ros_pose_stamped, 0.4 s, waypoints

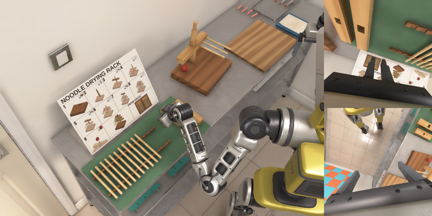R 340 29 445, 0 0 -100, 0 100 0, 110. L 213 553 104, 40 44 -81, -84 54 -12, 17. Base. Camera -570 426 1253, 58 10 -81, 17 -99 0
right_pose: {position: {x: 0.3402, y: 0.0287, z: 0.4448}, orientation: {x: 0.000, y: -1.000, z: 0.000, w: 0.000}}
right_gripper: {position: 0.1100}
left_pose: {position: {x: 0.2125, y: 0.5529, z: 0.1036}, orientation: {x: -0.472, y: 0.824, z: 0.098, w: 0.296}}
left_gripper: {position: 0.0169}
base: {forward: 0.0000, left: 0.0000, turn_left: 0.000}

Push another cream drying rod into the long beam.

right_pose: {position: {x: 0.3401, y: 0.0288, z: 0.4449}, orientation: {x: 0.000, y: -1.000, z: 0.000, w: 0.000}}
left_pose: {position: {x: 0.0998, y: 0.5985, z: 0.0724}, orientation: {x: -0.444, y: 0.844, z: 0.139, w: 0.267}}
